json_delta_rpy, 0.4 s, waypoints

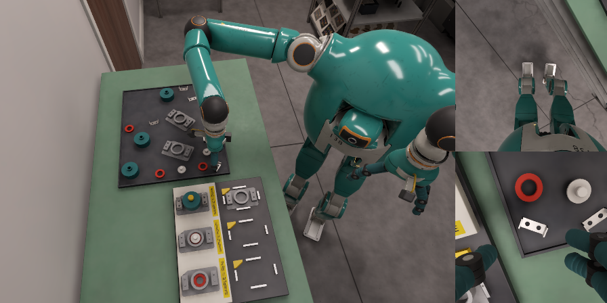R 360 -362 89, 0 -1 -100, -91 -41 1, 58, tips 0 -38 145, 12 37 146, -12 37 147. L 363 85 307, 0 0 -100, 0 -100 0, 126, tips 0 75 145, 12 -74 147, -12 -74 147. Base. Camera 779 -90 916, -47 -26 -85, -49 87 1

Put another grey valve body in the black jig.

{"right": {"position": {"x": -64.8, "y": -129.3, "z": 0.2}, "rotation": {"roll": 0.3, "pitch": 0.4, "yaw": -15.8}, "thumb": {"thumb_x": 0.0, "thumb_y": -0.6, "thumb_z": 0.0}, "index": {"index_x": 0.0, "index_y": 0.6, "index_z": 0.0}, "middle": {"middle_x": 0.0, "middle_y": 0.4, "middle_z": 0.0}}, "left": {"position": {"x": -0.4, "y": -0.1, "z": 0.0}, "rotation": {"roll": 0.1, "pitch": 0.0, "yaw": 0.0}}, "base": {"forward": 0.1, "left": 0.1, "turn_left": 0.0}}
